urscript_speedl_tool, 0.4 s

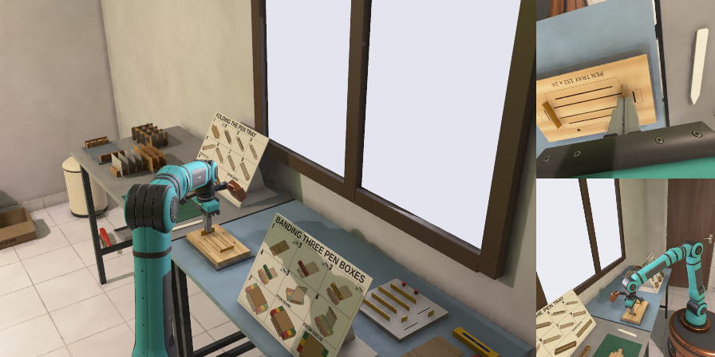R -237 1063 1824, 0 100 0, -56 0 83, 1. Base. Camera 1115, -1 43 90, 100 2 0

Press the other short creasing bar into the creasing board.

speedl(in_tool([0.001, -0.002, 0.030, 0.00, 0.00, 0.00]), a=5)
rq_move(254)
set_base([0.000, 0.000, 0.000])
